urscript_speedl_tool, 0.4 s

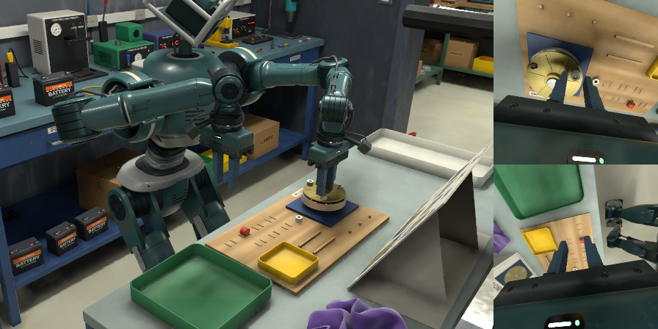R -26 505 996, 0 100 0, -76 0 65, 30. L 218 598 1155, 0 100 0, -65 0 -76, 29. Base. Camera 1575, 2 42 91, 100 -4 0

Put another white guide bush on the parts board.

speedl(in_tool([0.000, 0.000, 0.000, 0.00, 0.00, 0.00]), a=5) # right
rq_move(186) # right
speedl(in_tool([0.000, -0.001, 0.036, 0.00, 0.00, 0.00]), a=5) # left
rq_move(188) # left
set_base([0.000, 0.000, 0.000])
